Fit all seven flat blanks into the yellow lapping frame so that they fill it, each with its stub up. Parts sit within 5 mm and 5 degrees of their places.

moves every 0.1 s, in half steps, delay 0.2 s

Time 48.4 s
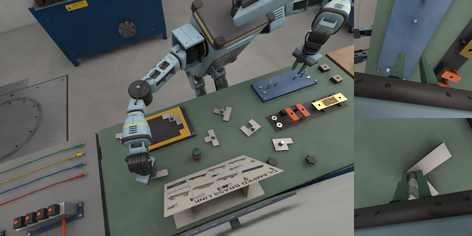C559 R449715299500600500523500597018e443655377 L645691425500600501550501413028e689628489

R528462592502496499500
R530480600502496499500
R534486602501496497500
R534492602501494497500
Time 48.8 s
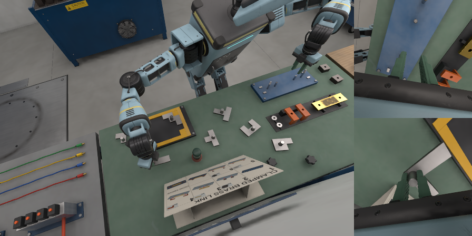C559 R454705316500600499520501598018e431653392 L645691426499600500550501413028e689628489

R532498603e464506569
R531510601502496499500
R531520592502494499500
R519536562504496498500
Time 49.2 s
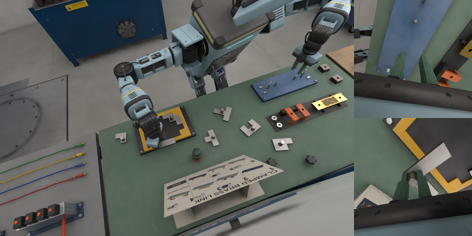C559 R460704335500600499517501598018e425653403 L645691426499600500550501413028e689628489

R510544527
R503530505
R500510500
hold
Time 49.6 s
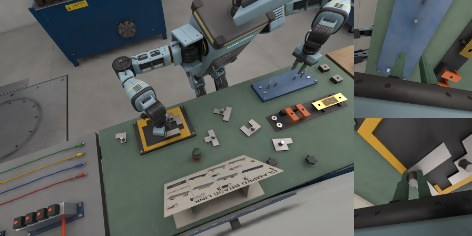C559 R465711348501600499515500599018e421653412 L645691426499600500550501413028e689628489

hold
R499502503
R497506504
R497510504
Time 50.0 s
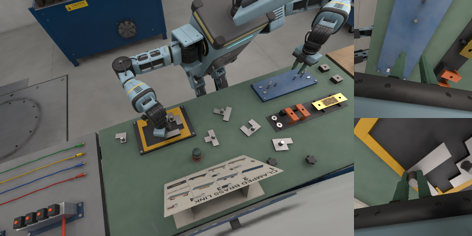C559 R465713348501600500515500599018e421653412 L645691426499600500550501413028e689628489

R499510503
R501512502
R502514499
R502512499
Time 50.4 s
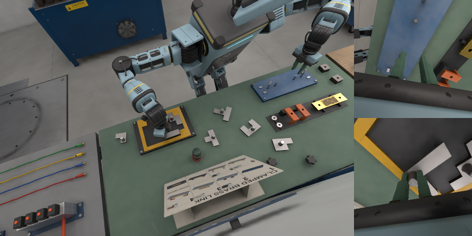C559 R464715349501600500515500599018e421652412 L645691426499600500550501413028e689628489

R504508498
hold
hold
R500498500500500500500
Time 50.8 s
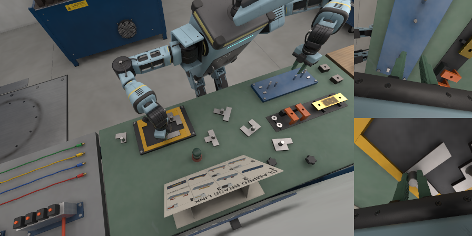C559 R465718349501600500515500599018e422652411 L645691426500600500550501413028e689628489

hold
R500502500500500500511
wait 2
R500500500
hold
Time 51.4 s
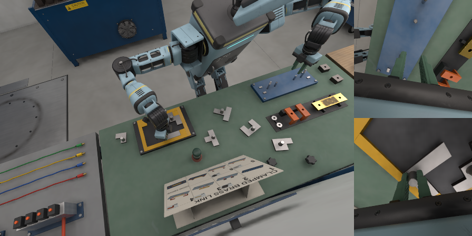C559 R465718349500600500515500599018e422652411 L645691426499600500550501413028e689628489

hold
R500496500
R503470501500504500500e499508503
R513444500500512500500
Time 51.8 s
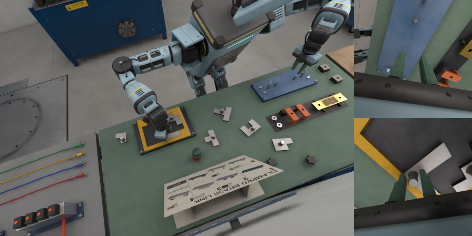C559 R465718349500600500515500599029e422652411 L645691426499600500550501413028e689628489

R549446499500532500500
R588462499502550499518
R606478499502556499500
R609490497502556499500
